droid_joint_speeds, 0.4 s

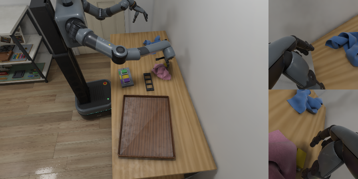R joints 56 55 -55 63 110 -53 -74, 704 -289 56, 25 -2 -97, 29 96 5, 38, tips 17 8 124, 27 82 125, 6 44 75, -13 40 66. L joints 32 31 -26 116 22 -97 43, 589 146 191, 0 0 -100, -100 0 0, 96, tips 17 13 122, 29 -106 123, 6 -107 125, -18 -107 121. Torso joints 646. Base. Camera 209 -1118 953, 14 57 -81, 97 -25 -1

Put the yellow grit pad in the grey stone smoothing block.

[-0.01, -0.06, 0.01, -0.08, -0.01, 0.01, -0.05, 0.64, -0.001, 0.003, 0.000, 0.001, -0.003, 0.000, 0.000, 0.000, 0.000, 0.000, 0.000, 0.000, 0.00, 0.00, 0.00, 0.00, 0.00, 0.00, 0.00, 0.00, 0.000, 0.000, 0.000, 0.000, 0.000, 0.000, 0.000, 0.000, 0.000, 0.000, 0.000, 0.000, 0.000, 0.000, 0.000, 0.000]
